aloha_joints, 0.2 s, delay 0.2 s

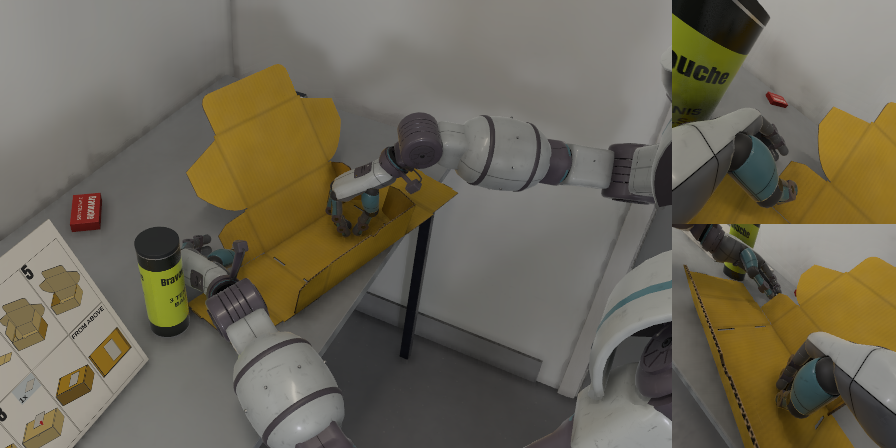R joints 41 50 -25 111 45 -65 14, 678 -298 823, 0 0 -100, 94 34 0, 3, tips 21 46 153, 29 69 154, 6 70 154. L joints 51 12 -30 84 38 -34 69, 858 -81 859, 22 -92 -34, -95 -28 14, 45, tips 22 -25 153, 29 -90 154, 6 -91 154. Torso joints 473. Base. Camera 204 752 1810, 33 -69 -65, -88 -47 4
[0.884, 0.208, -0.527, 1.467, 0.661, -0.588, 1.207, 0.38, 0.022, -0.025, 0.153, 0.029, -0.090, 0.154, 0.006, -0.091, 0.154, 0.721, 0.865, -0.430, 1.931, 0.786, -1.131, 0.236, 0.02, 0.021, 0.046, 0.153, 0.029, 0.069, 0.154, 0.006, 0.070, 0.154, 0.473, 0.000, 0.000, 0.000]

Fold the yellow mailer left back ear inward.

[0.887, 0.207, -0.527, 1.463, 0.662, -0.588, 1.206, 0.38, 0.021, -0.025, 0.153, 0.029, -0.090, 0.154, 0.006, -0.091, 0.154, 0.716, 0.860, -0.435, 1.919, 0.779, -1.120, 0.230, 0.02, 0.021, 0.046, 0.153, 0.030, 0.070, 0.154, 0.006, 0.070, 0.154, 0.472, 0.000, 0.000, 0.000]
